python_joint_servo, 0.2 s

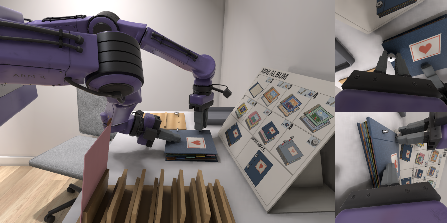R joints 85 -6 55 88 -13 105 3, 543 66 42, 93 -9 -37, 37 -3 93, 0. L joints 103 -18 -12 41 39 -75 157, 655 122 54, 0 0 -100, -77 -64 0, 24. Torso joints 736. Base. Camera 342 -581 348, 25 92 -30, 97 -26 0
right.servo_j([1.486, -0.101, 0.963, 1.535, -0.233, 1.841, 0.049])
right.gripper.move(0.000)
left.servo_j([1.804, -0.307, -0.210, 0.716, 0.672, -1.310, 2.739])
left.gripper.move(0.024)
torso.move(0.736)
base.move(0.000, 0.000, 0.000)

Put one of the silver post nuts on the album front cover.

right.servo_j([1.485, -0.101, 0.964, 1.534, -0.231, 1.839, 0.048])
left.servo_j([1.801, -0.306, -0.211, 0.716, 0.671, -1.306, 2.735])
left.gripper.move(0.020)
